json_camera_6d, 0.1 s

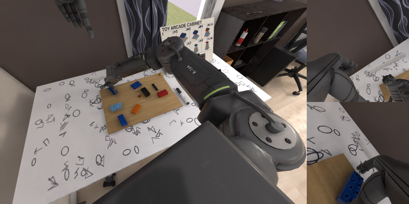R -260 -84 714, 0 58 81, -68 -60 43, 81, tips 12 -8 104, 20 86 105, 5 87 105, -9 34 56, -18 33 51. L -211 -233 357, 0 58 81, 55 68 -48, 81, tips 13 10 103, 18 -89 104, 3 -90 105, -11 -90 102, -24 -88 86. Base. Head -33 55. Camera 1278, 0 -58 -82
{"right": {"position": [-0.260, -0.084, 0.714], "rotation": [-0.734, 0.553, -0.395, -0.680, -0.597, 0.426], "gripper": 0.081, "thumb": [0.012, -0.008, 0.104], "index": [0.020, 0.086, 0.105], "middle": [0.005, 0.087, 0.105], "ring": [-0.009, 0.034, 0.056], "little": [-0.018, 0.033, 0.051]}, "left": {"position": [-0.211, -0.233, 0.357], "rotation": [0.836, -0.446, 0.319, 0.548, 0.682, -0.484], "gripper": 0.081, "thumb": [0.013, 0.010, 0.103], "index": [0.018, -0.089, 0.104], "middle": [0.003, -0.090, 0.105], "ring": [-0.011, -0.090, 0.102], "little": [-0.024, -0.088, 0.086]}, "base": [0.000, 0.000, 0.000], "head": [-0.580, 0.953]}

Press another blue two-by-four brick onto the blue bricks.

{"right": {"position": [-0.259, -0.079, 0.721], "rotation": [-0.734, 0.552, -0.394, -0.679, -0.599, 0.425], "gripper": 0.080, "thumb": [0.013, -0.008, 0.104], "index": [0.020, 0.086, 0.105], "middle": [0.005, 0.087, 0.105], "ring": [-0.009, 0.034, 0.056], "little": [-0.018, 0.033, 0.051]}, "left": {"position": [-0.211, -0.233, 0.357], "rotation": [0.836, -0.446, 0.320, 0.548, 0.682, -0.484], "gripper": 0.081, "thumb": [0.013, 0.010, 0.103], "index": [0.018, -0.089, 0.104], "middle": [0.003, -0.090, 0.105], "ring": [-0.011, -0.090, 0.102], "little": [-0.024, -0.088, 0.086]}, "base": [0.000, 0.000, 0.000], "head": [-0.580, 0.953]}
